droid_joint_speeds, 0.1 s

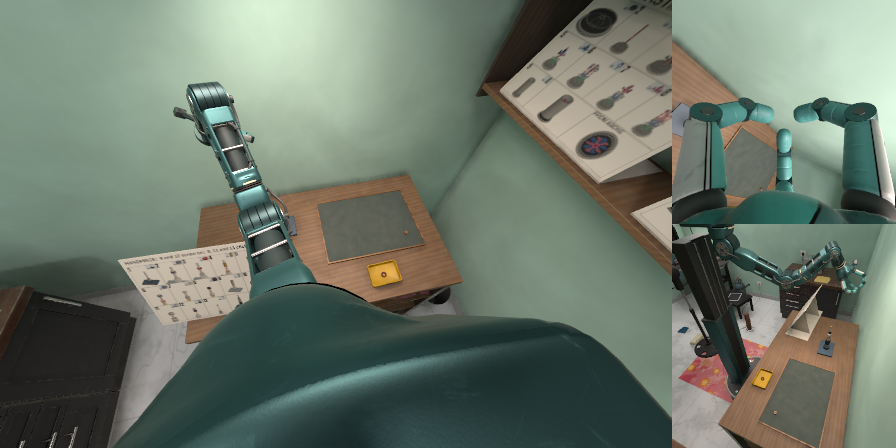R joints -6 55 78 16 -98 74, 759 41 1285, 72 -31 -62, 4 -87 49, 26, tips 0 -21 136, 18 11 137, -18 11 137. Torso joints 839. Base. Camera 98 -24 1719, 48 -19 -86, -36 -93 0

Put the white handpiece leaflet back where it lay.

[-0.06, -0.08, 0.04, -0.05, 0.05, -0.71, 0.82, 0.000, 0.000, 0.000, 0.000, 0.000, 0.000, 0.000, 0.000, 0.000, 0.000, 0.000, 0.000, 0.00]
